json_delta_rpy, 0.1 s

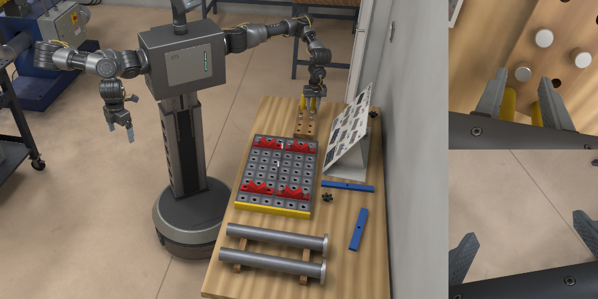R 376 -383 1172, 0 0 -100, 90 45 0, 110. L 258 603 933, 0 0 -100, -37 -93 0, 37. Base. Camera 1838 -527 2238, -72 28 -64, 39 92 -3

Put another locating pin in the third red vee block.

{"left": {"position": {"x": 0.1, "y": 0.1, "z": -6.1}}}
